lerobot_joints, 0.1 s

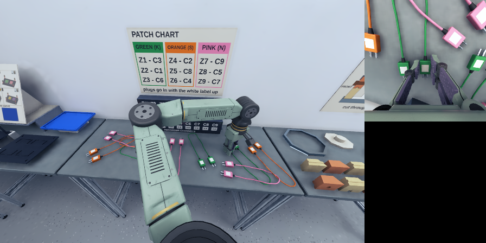R joints -45 103 87 110 77 88 72, 682 -87 869, 0 0 -100, -69 72 0, 24. Torso joints 618. Base. Camera 238 26 1360, 75 23 -62, 30 -95 0
{"j1.pos": -45.5, "j2.pos": 102.6, "j3.pos": 87.0, "j4.pos": 110.1, "j5.pos": 77.1, "j6.pos": 88.2, "j7.pos": 71.7, "grip.pos": 20, "t1.pos": 618.2, "forward.pos": 0.0, "left.pos": 0.0, "turn_left.pos": 0.0}

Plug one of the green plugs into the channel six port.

{"j1.pos": -45.8, "j2.pos": 104.3, "j3.pos": 84.6, "j4.pos": 109.1, "j5.pos": 74.7, "j6.pos": 90.1, "j7.pos": 72.4, "grip.pos": 0, "t1.pos": 618.2, "forward.pos": -0.1, "left.pos": -0.3, "turn_left.pos": 0.0}
